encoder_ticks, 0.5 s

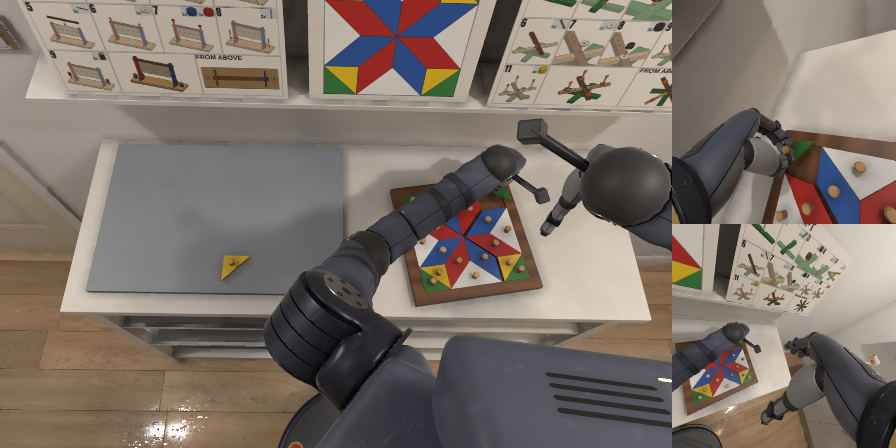R joints 116 5 -84 104 -99 98 -83, 433 86 465, 0 0 -100, 100 0 0, 96, tips 15 -12 123, 21 106 124, 4 106 125, -13 107 122, -28 104 102. L joints 33 12 -21 73 11 -65 17, 662 192 73, 0 0 -100, -100 1 0, 7, tips 15 -36 125, 23 -58 125, 6 -57 126, -10 -41 63, -21 -39 57. Torso joints 834. Base. Camera -24 141 1057, 33 25 -91, 65 -76 3
3368,2111,1096,3231,917,3159,1106,96,15,-12,123,21,106,124,4,106,125,-13,107,122,-28,104,102,2418,2186,1809,2880,2175,1309,2238,7,15,-36,125,23,-58,125,6,-57,126,-10,-41,63,-21,-39,57,834,0,0,2048

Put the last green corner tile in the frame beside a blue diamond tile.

3368,2111,1096,3230,917,3159,1105,96,15,-12,123,21,106,124,4,106,125,-13,107,122,-28,104,102,2421,2186,1791,2834,2180,1357,2244,0,15,-40,124,23,-57,125,6,-54,125,-10,-41,63,-21,-39,57,834,0,0,2048
